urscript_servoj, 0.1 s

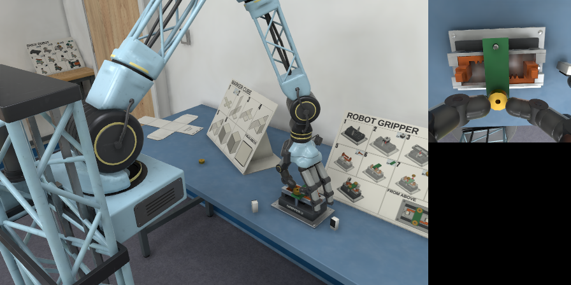R joints 10 38 -18 123 30 22 50, 540 -225 97, 0 0 -100, -22 -98 0, 17, tips 0 -23 159, 30 95 176, 0 17 161, -30 94 176. Torso joints 581. Base. Camera -289 -628 717, 67 60 -44, 64 -77 -6
servoj([0.1779, 0.6714, -0.3091, 2.1531, 0.5296, 0.3914, 0.8730])
rq_move(227)
set_thumb([0.000, -0.023, 0.159])
set_index([0.030, 0.095, 0.176])
set_middle([0.000, 0.017, 0.161])
set_ring([-0.030, 0.094, 0.176])
set_torso([0.581])
set_base([0.000, 0.000, 0.0000])

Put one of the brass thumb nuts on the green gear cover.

servoj([0.0750, 0.6997, -0.4264, 2.1520, 0.6858, 0.4292, 1.2131])
rq_move(252)
set_thumb([0.000, -0.012, 0.153])
set_middle([0.000, -0.001, 0.151])
set_ring([-0.030, 0.095, 0.176])
set_base([0.000, 0.000, -0.0001])
